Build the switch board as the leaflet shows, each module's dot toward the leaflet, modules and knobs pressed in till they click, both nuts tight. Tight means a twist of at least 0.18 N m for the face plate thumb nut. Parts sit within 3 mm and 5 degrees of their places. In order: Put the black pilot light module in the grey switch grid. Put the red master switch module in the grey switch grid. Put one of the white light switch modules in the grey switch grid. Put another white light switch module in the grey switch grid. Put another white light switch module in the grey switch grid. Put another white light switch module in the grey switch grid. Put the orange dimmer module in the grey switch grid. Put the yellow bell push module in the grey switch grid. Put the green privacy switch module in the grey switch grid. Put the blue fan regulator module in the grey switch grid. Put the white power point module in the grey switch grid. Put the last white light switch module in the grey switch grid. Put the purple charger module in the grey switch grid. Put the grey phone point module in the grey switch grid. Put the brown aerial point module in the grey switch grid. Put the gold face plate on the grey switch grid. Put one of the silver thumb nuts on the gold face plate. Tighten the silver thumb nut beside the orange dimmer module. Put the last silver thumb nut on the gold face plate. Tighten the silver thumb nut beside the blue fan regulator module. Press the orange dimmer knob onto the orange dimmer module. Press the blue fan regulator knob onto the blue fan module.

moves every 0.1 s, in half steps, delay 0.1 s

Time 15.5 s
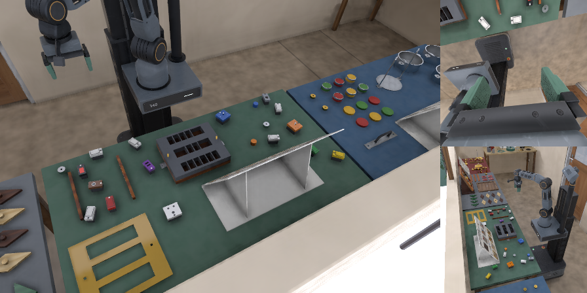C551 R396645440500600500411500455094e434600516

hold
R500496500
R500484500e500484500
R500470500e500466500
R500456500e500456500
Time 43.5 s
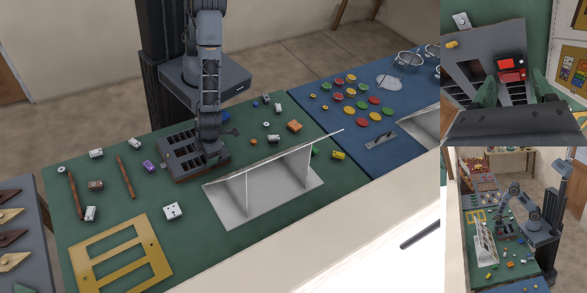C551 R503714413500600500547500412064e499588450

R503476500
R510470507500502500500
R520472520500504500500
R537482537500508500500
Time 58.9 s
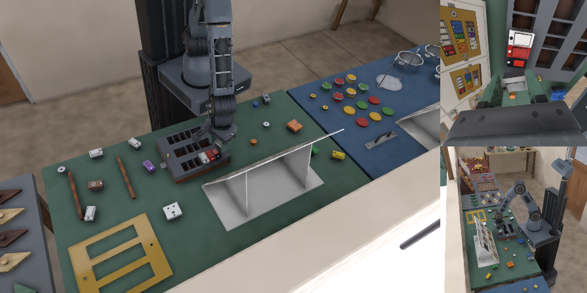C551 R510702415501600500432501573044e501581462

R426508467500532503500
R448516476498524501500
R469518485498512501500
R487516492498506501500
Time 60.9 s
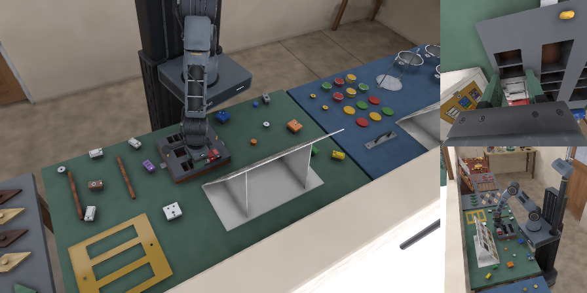C551 R492716408501600500454500589044e493591447

R497508500
R497506500
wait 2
R497504500500500500520
hold
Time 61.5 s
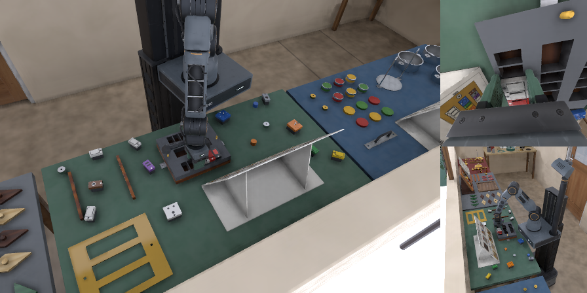C551 R492716408501600500454500589044e493591447

hold
hold
R498502501
R500498500
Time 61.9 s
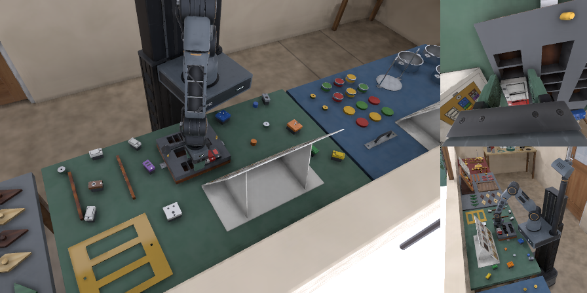C551 R492716408501600500454500589055e493591447

R502484499
R499472498
R496464501500498500500
R490462503
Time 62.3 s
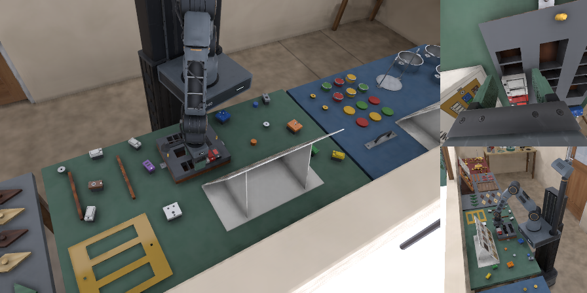C551 R492712407501600500454500589064e493589449

R471474508500494500500
R449490518500488500500
R420498529500482500500
R397498535500478500500
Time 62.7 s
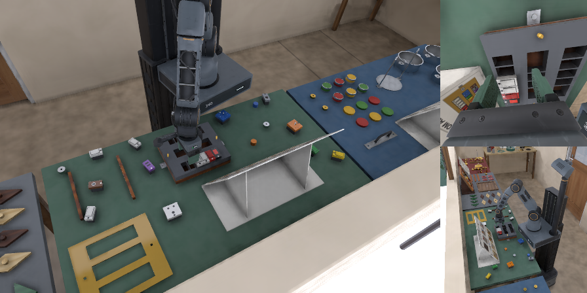C551 R484708410501600500448501585064e490586454

R383498543501476502500
R377500545501474502500
R375500546501472502500
R378502547501474502500
